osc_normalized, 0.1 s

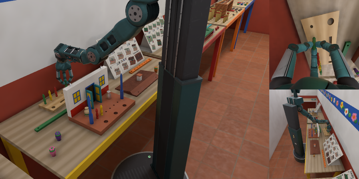R 403 -470 79, 4 3 -100, 0 100 3, 8, tips 0 -12 152, 11 6 152, -10 6 152. Base. Camera 424 821 774, -30 -79 -53, -94 35 0

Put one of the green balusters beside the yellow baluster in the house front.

[0.004, 0.004, 0.047, 0.000, 0.000, 0.000, 1.00, 0.000, 0.000, 0.000, 0.000, 0.000, 0.000, 0.000, 0.000, 0.000, 0.000, 0.000, 0.000]
